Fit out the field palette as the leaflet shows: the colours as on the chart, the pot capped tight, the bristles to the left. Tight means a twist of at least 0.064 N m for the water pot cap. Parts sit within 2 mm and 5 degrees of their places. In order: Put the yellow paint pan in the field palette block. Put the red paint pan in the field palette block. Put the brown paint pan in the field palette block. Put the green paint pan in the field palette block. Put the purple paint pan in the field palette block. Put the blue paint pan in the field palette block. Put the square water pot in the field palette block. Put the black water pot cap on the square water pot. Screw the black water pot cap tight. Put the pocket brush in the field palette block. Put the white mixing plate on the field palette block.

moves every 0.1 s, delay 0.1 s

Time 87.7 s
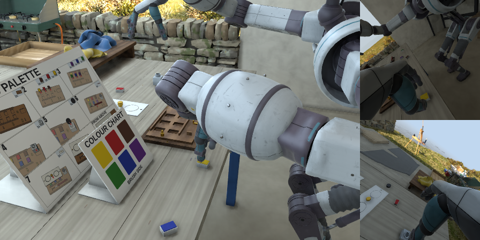C529 R466581574500600501405500531119t521486652i530630654m506630655e569572639 L515623431500600500459500409042t521473653i530411655m506411654e583572336

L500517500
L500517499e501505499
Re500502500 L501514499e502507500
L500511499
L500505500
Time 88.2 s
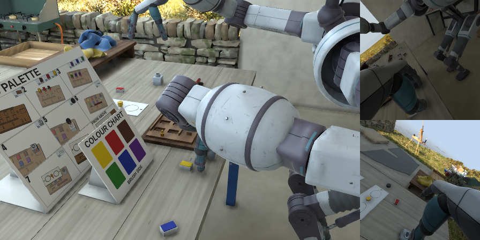C529 R466581574500600501405500531119t521486652i530630654m506630655e569573639 L515630431500600500459500409042t521473653i530411655m506411654e584573335

hold
hold
hold
L500498500
L500495500
L500490501
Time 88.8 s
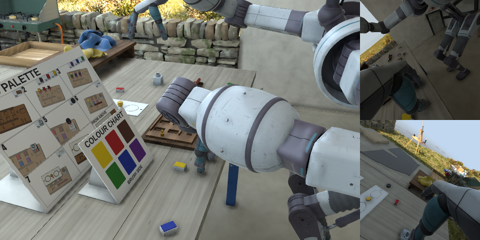C529 R466581574500600501405500531119t521486652i530630654m506630655e569573639 L515631431500600500459500409042t521473653i530411655m506411654e584574335

L500485501
L496483500
L492484498
L486489497
L482494496
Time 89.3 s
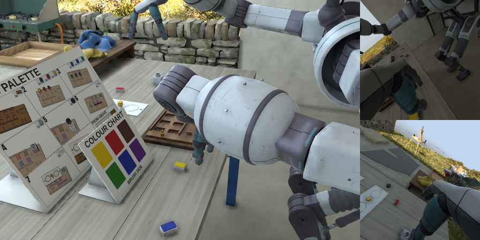C529 R467581574500600501405500531119t521486652i530630654m506630655e569573639 L513624430500600500459500409042t521473653i530411655m506411654e583573336

L480498496
L480500496
L480502495
L481503495
L484508496
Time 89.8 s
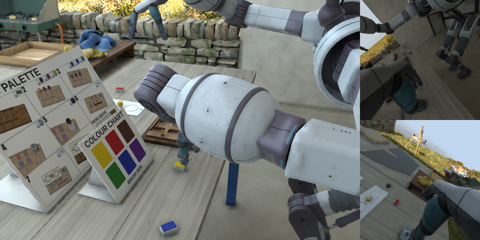C529 R466581574500600501405500531119t521486652i530630654m506630655e569573639 L503623428501600501459501409042t521473653i530411655m506411654e576572338

L489514498
L494518499
L497517500
L499512500
L500508500
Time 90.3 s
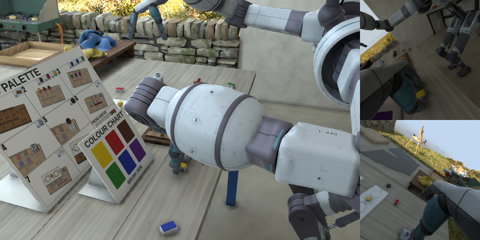C529 R466581574500600501405500531119t521486652i530630654m506630655e569573639 L499630427501600500459501409042t521473653i530411655m506411654e573572339

L500504500500499500500
L500501500
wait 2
L500499500t500499500i500501500
L500498501t501495500i500503500m500501500
L500498501t501492499i500505499m500502500
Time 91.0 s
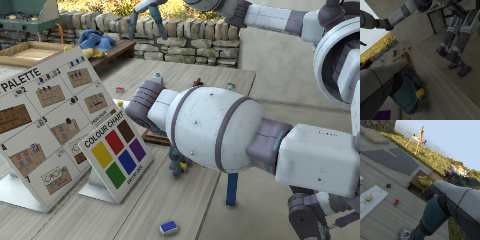C529 R466581574500600501405500531119t521486652i530630654m506630655e569573639 L499631427501600500459500409042t521473653i530411655m506411654e573573339

Lt501491498i500506499m500504499
Lt499500500i500501500m500502500
Lt499502500m500499500
Lt500499500i500501500m500501500
Lt500500501i500502501m500502501
Lt500498501i500504500m500504500
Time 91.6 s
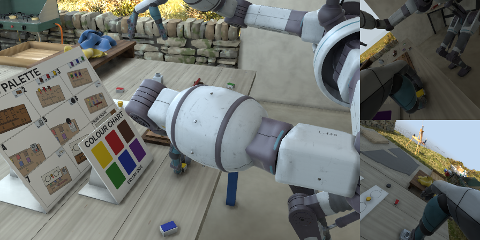C529 R466581574500600501405500531119t521486652i530630654m506630655e569573639 L499631428501600500460500409032t522467652i530415654m506413654e573573339

Lt500498501i500504500m500504500
Lt500496500i500506500m500505500
Lt500496500m500505500
Lt500496500i500505500m500505500
Lt500496500i500506500m500505500
